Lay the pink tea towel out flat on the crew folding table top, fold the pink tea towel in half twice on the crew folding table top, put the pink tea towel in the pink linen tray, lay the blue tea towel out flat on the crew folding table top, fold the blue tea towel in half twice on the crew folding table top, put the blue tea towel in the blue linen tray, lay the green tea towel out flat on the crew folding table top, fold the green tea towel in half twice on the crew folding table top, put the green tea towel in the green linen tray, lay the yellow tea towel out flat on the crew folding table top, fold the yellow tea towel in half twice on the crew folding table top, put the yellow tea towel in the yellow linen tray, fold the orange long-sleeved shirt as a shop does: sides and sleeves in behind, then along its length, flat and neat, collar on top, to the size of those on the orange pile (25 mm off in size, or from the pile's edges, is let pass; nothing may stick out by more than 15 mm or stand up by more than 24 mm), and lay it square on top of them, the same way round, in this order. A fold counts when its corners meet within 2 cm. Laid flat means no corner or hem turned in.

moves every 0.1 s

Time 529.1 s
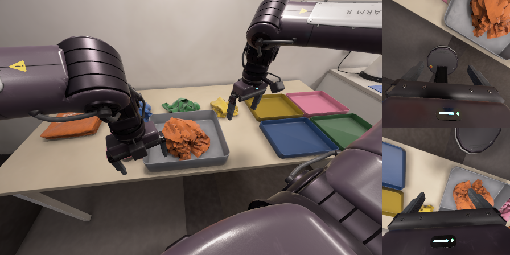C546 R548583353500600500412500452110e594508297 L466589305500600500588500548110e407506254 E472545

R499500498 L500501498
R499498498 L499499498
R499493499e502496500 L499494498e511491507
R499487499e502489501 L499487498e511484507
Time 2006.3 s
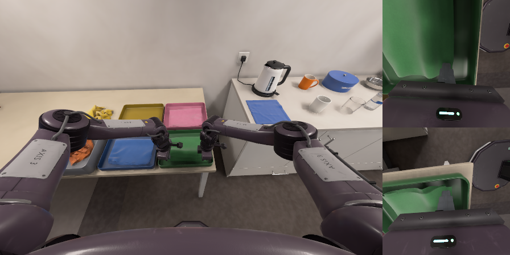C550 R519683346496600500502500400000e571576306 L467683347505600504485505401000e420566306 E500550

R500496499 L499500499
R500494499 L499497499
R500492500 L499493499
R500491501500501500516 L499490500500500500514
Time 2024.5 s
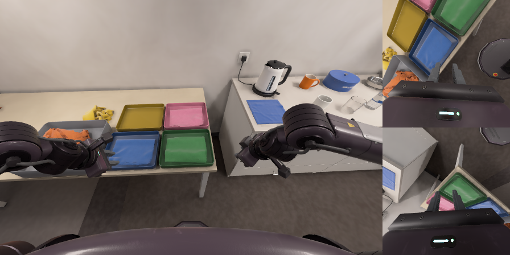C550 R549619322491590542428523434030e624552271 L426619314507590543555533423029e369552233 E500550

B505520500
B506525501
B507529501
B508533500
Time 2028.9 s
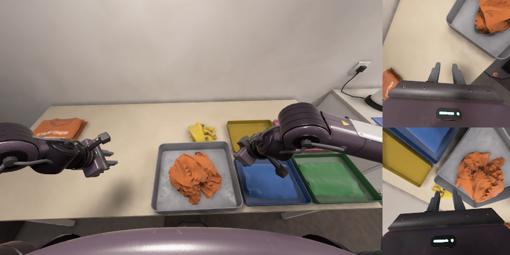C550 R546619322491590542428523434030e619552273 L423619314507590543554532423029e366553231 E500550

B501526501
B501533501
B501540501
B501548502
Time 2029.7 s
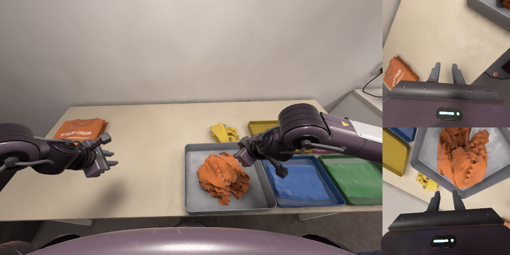C550 R545620322490590542428523434030e619553273 L422619314506590543554533423029e366553231 E500550

B501563503
B501564503
B501563502
B501561502
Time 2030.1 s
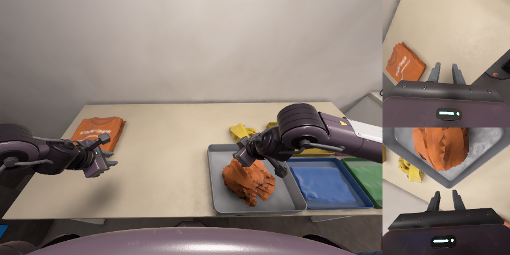C550 R546619322492590542429524434030e623553274 L423619314507590542555532423029e370553230 E500550

B501558502
B501557502
B501554502
B501550502
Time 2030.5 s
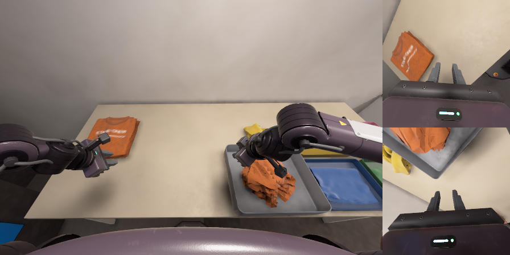C550 R546619322492590542429524434030e623553274 L423620315507590542555532423029e370554230 E500550

B501544502
B500542502
B500533501
B500524501
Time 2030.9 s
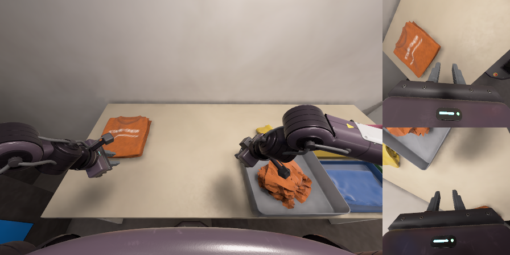C550 R550619321492591542428524434030e627553270 L427620314507590543555532423029e372553233 E500550

B501515501
B501508500
hold
hold
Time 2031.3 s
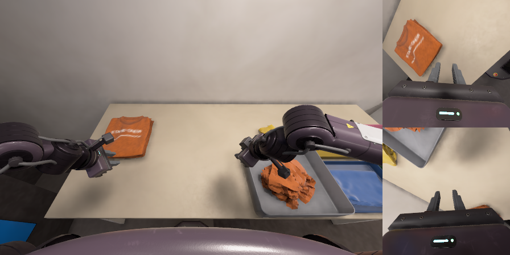C550 R550620321492591542428524434030e625553270 L427620314507590542554532422029e370553233 E500550

hold
hold
hold
hold
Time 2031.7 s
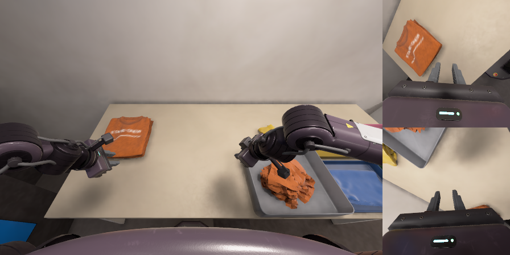C550 R549619321491590542428524434030e624553270 L426620314507590543554532423029e369553233 E500550

hold
hold
hold
hold
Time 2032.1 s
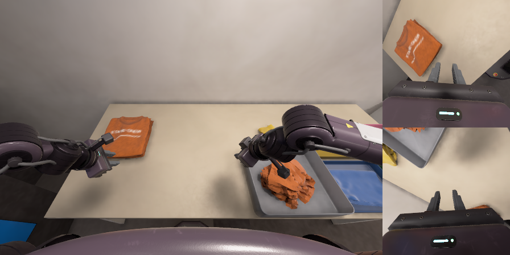C550 R549619321491590542429524434030e624553270 L426620314507590542554532423029e369553233 E500550

R501505499e500503501 L500505499e500504502
R500513499e500511501 L500513499e500512502
R500521499e500518501 L500521499e500518502
R500525499e500521501 L500525499e500520502
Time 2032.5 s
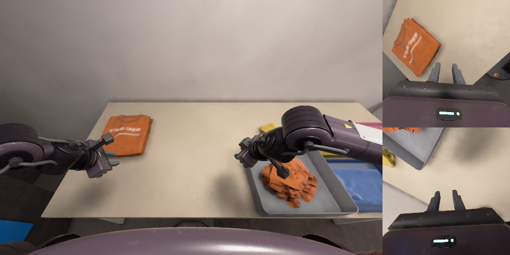C550 R549620321491591542428524434030e624552270 L426621314507590542555532423029e369552233 E500550

R501525499e500522501 L500525499e500521502
R501521499e500520501 L501521499e500522502
R501513499e500515501 L501513499e500518502
hold
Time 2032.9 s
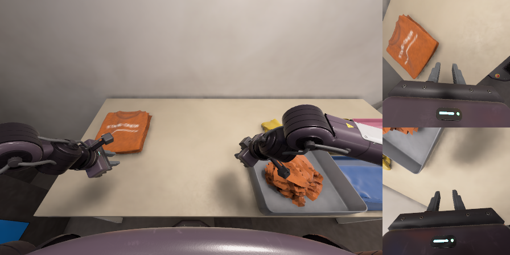C550 R549619321492590542428524434030e624553270 L426620314507590543554532423029e369553233 E500550

L500501499
hold
hold
R500502499
R501502501
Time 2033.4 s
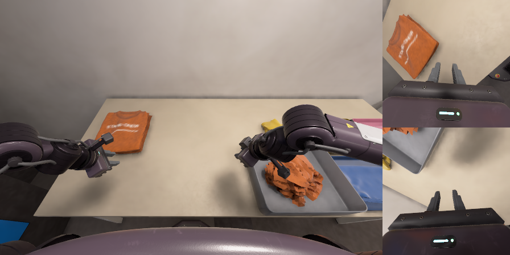C550 R549619321492591542428524434030e624553270 L426620314507590542555532423029e369553233 E500550

R505501504500501498500
R510501510501502495503e496492510
R517502518502504492500e493486515
R523503525502506489505e488484522
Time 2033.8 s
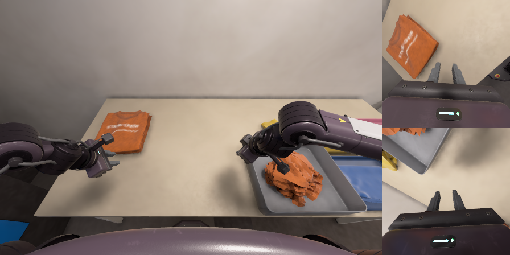C550 R553620326499590543428529437030e623551274 L426620314507590542555532423029e369553233 E500550

R526503529502507486500e484482525
R528502532503507485507e481478526
R530501532503507485500e480479524
R530501532503507486500e480481522
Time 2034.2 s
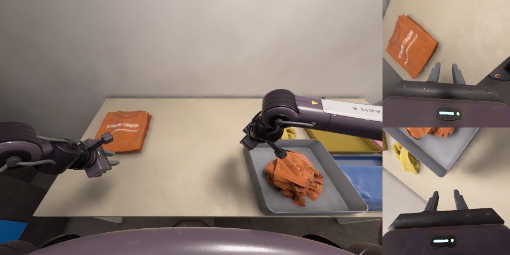C550 R565620340523586545430547446038e615542284 L426619314507590542555532423029e369553233 E500550

R528503532503507487500e478480522
R527508532502506488500e476484522
R526513533502505489500e478496520
R526517533502505489505e479505519
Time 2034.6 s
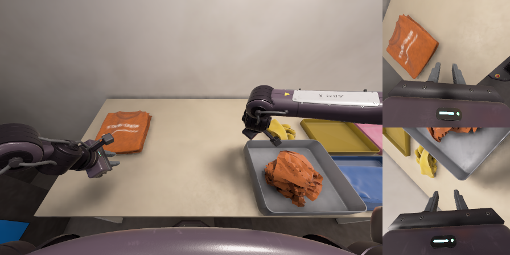C550 R577624355542579545435561454038e606538293 L426620314507590542555532423029e370553232 E500550

R525519532502505490500
R524518531502504491500
R522516530502504491500
R519514526502504492504
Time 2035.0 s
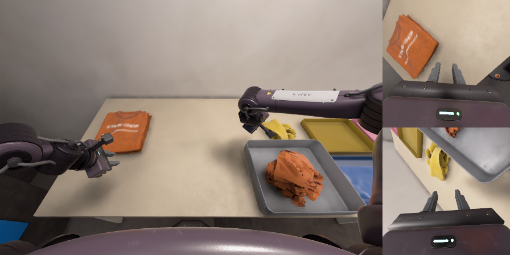C550 R588630369557570543442571460043e597542300 L426620314507590542554532423029e369553232 E500550

R512511518501502495497
R506507509501501498500
hold
R501502499500500500507
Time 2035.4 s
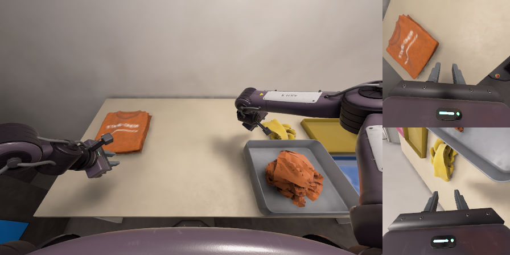C550 R591633375561567542445575462040e593545303 L426620314507590542555532423029e370553232 E500550

hold
hold
hold
hold
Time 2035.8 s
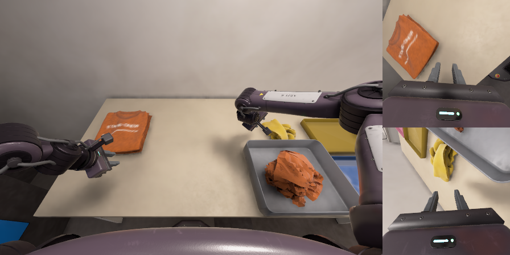C550 R592633375561567542445574462040e593546303 L426620314507590542555532423029e370553232 E500550

hold
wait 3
R500502499
R500503499
hold
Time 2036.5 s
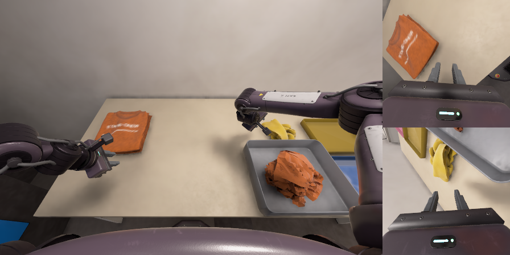C550 R591634375561567542445574462040e593546303 L426620314507590542555532423029e369553232 E500550

hold
R503503500
R505507502500500500496
R510513506
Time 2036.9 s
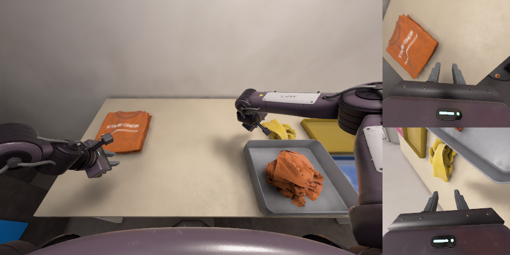C550 R592634375561567542445574462040e593547303 L426620314507590542555532423029e370553232 E500550

R514518509500500500493
R517521511
R518523511501499500496e503516499
R518523511e501516499
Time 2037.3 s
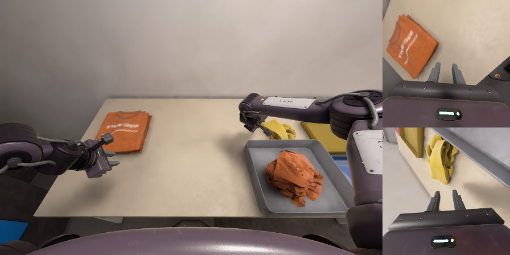C550 R599643381562567542445575462031e593552303 L426620314507590542555532423029e370553232 E500550

R517521509
R512515507
R507509503
R503504501
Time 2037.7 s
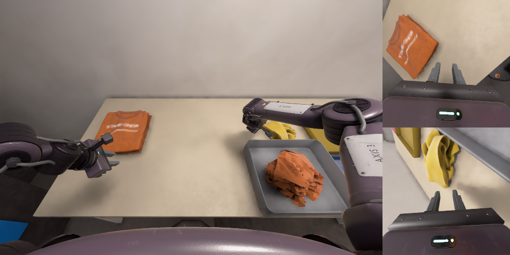C550 R604650384561566543446575462031e592557303 L426619314507590542555532423029e369553232 E500550

hold
hold
R502501500
R504502502
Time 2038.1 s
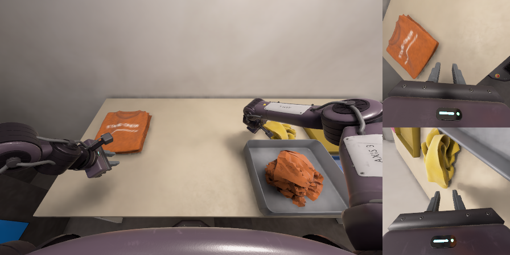C550 R605650385561566543445575462031e592557304 L426619314507590542555532423029e369553232 E500550

R507504503
R509505504
R511506506
R512506507
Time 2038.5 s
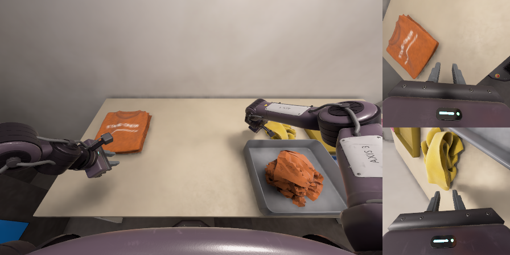C550 R609652387561566543446575462031e591559304 L426619314507590542555532423029e369553232 E500550

R512506507e499508499
R511506506e499509499
R509505503e500507499
R505503501e500505499
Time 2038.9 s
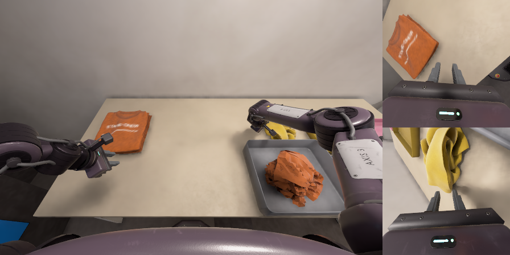C550 R613655390561567543445575462031e591562303 L426620314507590542554532423029e369553232 E500550

R503501500e500502499
R501501499
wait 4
R500500499
hold
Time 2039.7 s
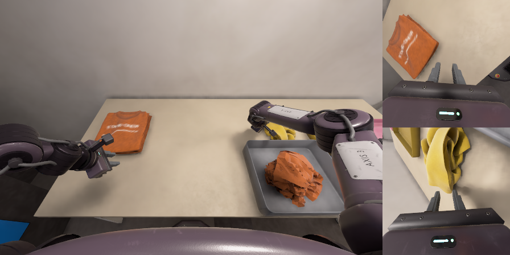C550 R613656390561566543445575462031e591564303 L426620314507590542555532423029e369553232 E500550

hold
R500501500
R501502501
R503504501
R504505502
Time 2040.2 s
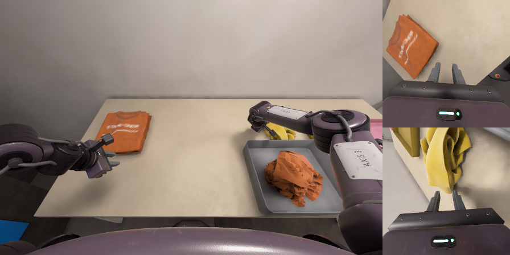C550 R614657391561566543446575462031e590564303 L426620314507590542555532423029e369553232 E500550

R505506503
R505506503
R505507503
R505506503
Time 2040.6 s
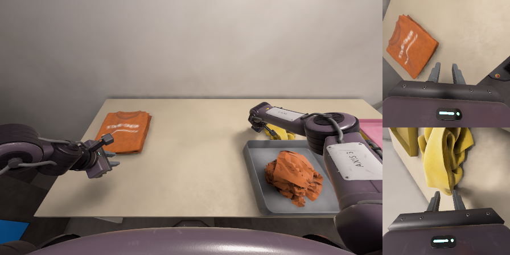C550 R616659393561566543445575462031e588567303 L426620314507590542555532423029e369553232 E500550

R505506502
R505506502
R503504502
R502503500
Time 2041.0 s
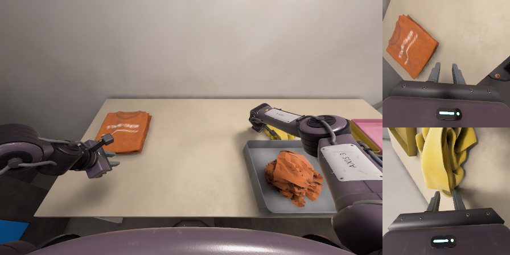C550 R618661394561566543445575462031e586570304 L426620314507590542555532423029e369553232 E500550

hold
hold
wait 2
R501500500
R502500501
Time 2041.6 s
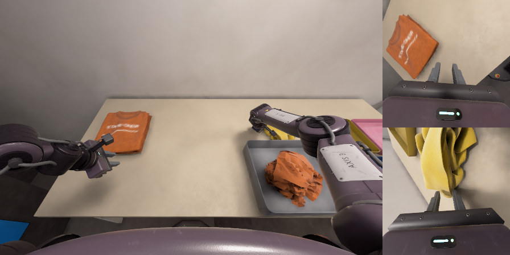C550 R618661394561566543446575462031e586570304 L426620314507590542555532423029e369553232 E500550

R503500501
R503500501
R503499501
R503499501
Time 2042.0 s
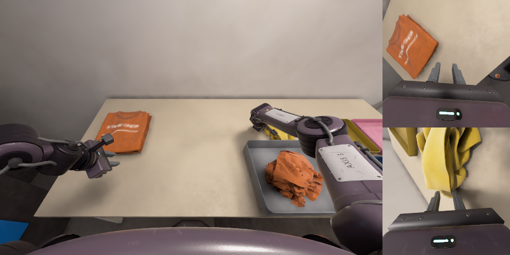C550 R619661395561566543445575462031e585571304 L426620314507590542555532423029e369553232 E500550

R503499501
R502500500
hold
R501500499
hold
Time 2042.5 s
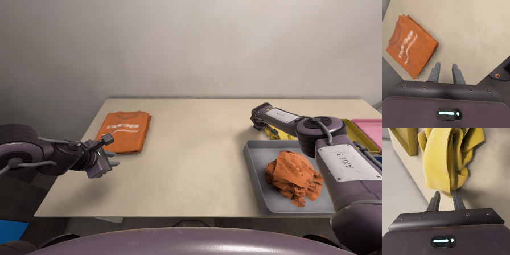C550 R620661396561566543445575462031e585571304 L426620314507590542555532423029e369553232 E500550

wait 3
R501499499
R501497500
R501496500
R501496500
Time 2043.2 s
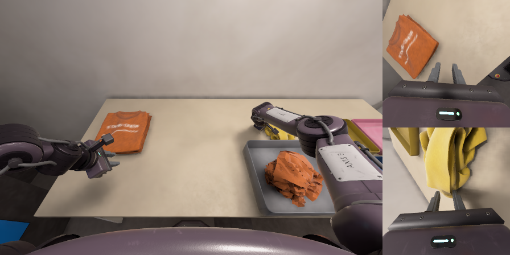C550 R621660396561566543445575462031e585570304 L426620314507590542555532423029e369553232 E500550

R501496500
R501497499
hold
R501500499
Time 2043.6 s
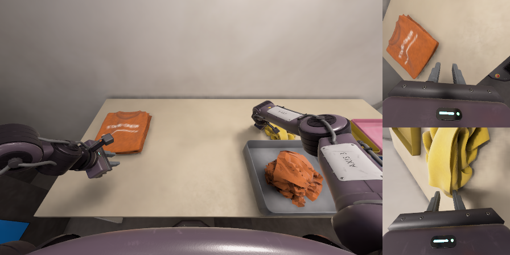C550 R621658396561566543445575462031e586569304 L426620314507590542555532423029e369553232 E500550

R501500499
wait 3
R501499499
R501497499
R501496499
R501496499
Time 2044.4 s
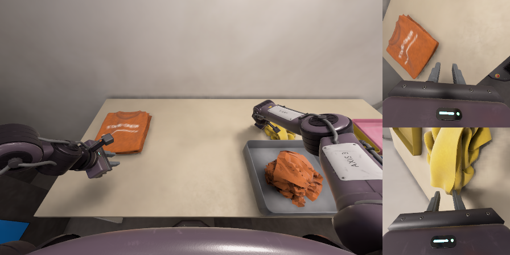C550 R621657396561566543445575462031e586569304 L426620314507590542555532423029e369553232 E500550

R501496499
R500496499
R500497499
R501498499
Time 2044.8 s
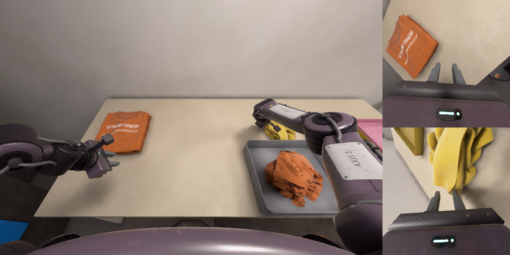C550 R621655397561566543445575462031e587567304 L426620314507590542555532423029e369553232 E500550

hold
hold
hold
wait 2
R501501499
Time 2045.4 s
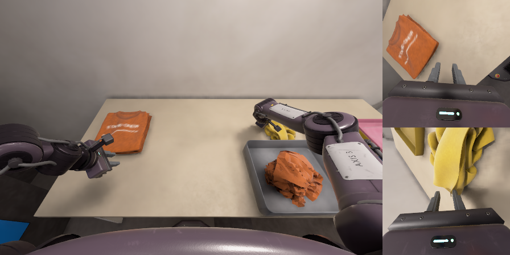C550 R622655397561566543445575462031e587567304 L426620314507590542555532423029e369553232 E500550

R502502500
R502504500500500500486
R501505499
R500505498500500500469
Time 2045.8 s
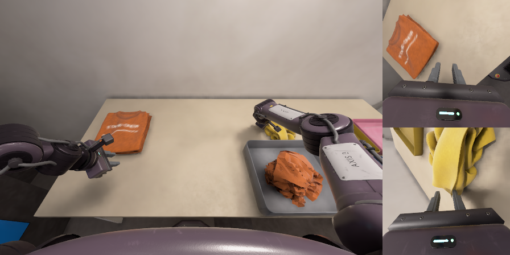C550 R622657397561566543445575462030e586569304 L426620314507590542555532423029e369553232 E500550

R499504498
R499503498
hold
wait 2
R500501499
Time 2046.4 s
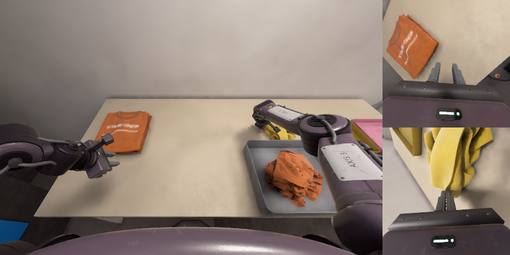C550 R622658397561567543445575462002e586569304 L426620314507590542555532423029e369553232 E500550

hold
R499501499
hold
hold
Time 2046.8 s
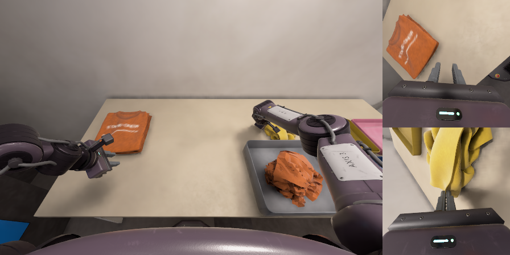C550 R622658397561567543445575462002e585570304 L426620314507590542555532423029e369553232 E500550

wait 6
R500497498
R499492498500500501500
R498484498 L501500499500501499500
R496478498500500501500 L502500500501501498500
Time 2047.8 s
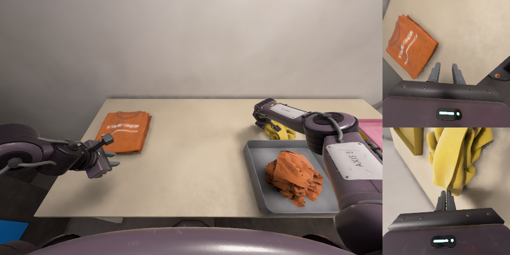C550 R621654396561567543445574462002e588566303 L426620314508590542554532422029e369553231 E500550

R494476498 L502500500501501498500
R493475498500499501500e508479500 L501500500500501498500
R494475498500499502500 L501500501500501498500
R495474498 L502500501501501498500
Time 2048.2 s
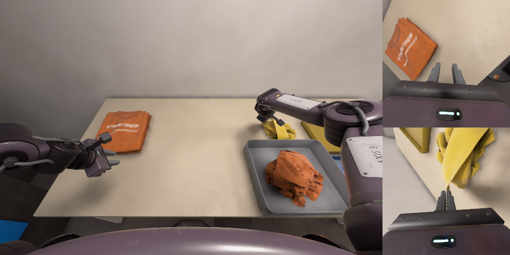C550 R618642396559568543444573461002e593556303 L427619315511590542554530422029e370554230 E500550

R494473498501499502500 L502499501501501497500
R493472498501499502500 L503500500500501497500
R491469497500498503500 L503500501501502496500
R489467497500497505500 L503499502501503494500
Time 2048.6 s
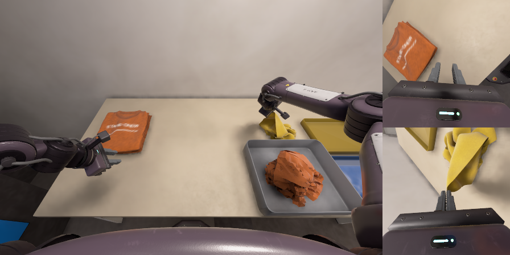C550 R615629396556570545442572461002e599549300 L428619316517589543554529421029e370554228 E500550

R489466497501497506500e511478491 L503499501501503493500
R488465496501497506500 L504498501502503493500
R488464495501497506500 L504498501501503493500
R489464495501496507500 L504499502501503493500
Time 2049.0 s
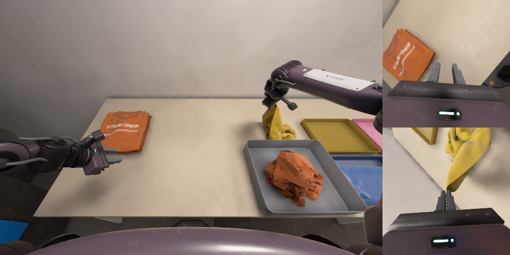C550 R609614394547574549438567459002e605541294 L430618317528586543553524419029e371555223 E500550

R489464496500496507500 L504499503502503493500
R489464497500496506500 L504498503502503493500
R487465497501497506500 L503498502501503493500
R485466497501496507500e502485494 L504498502501503493500
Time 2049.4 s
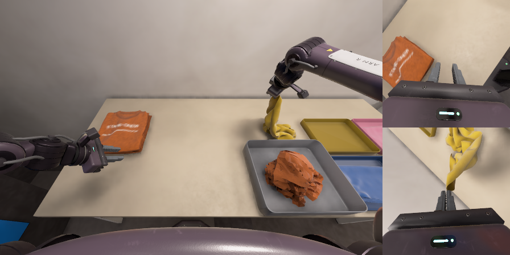C550 R605600394538577552435562456002e609535290 L431617318537582544552521417029e371556221 E500550

R480466496501496508500e500484494 L504498503502504492500
R476467494501496508500 L505498503502504491500
R474468494501495508500 L505498504502504491500
R474468494501495508500 L505497504502504491500
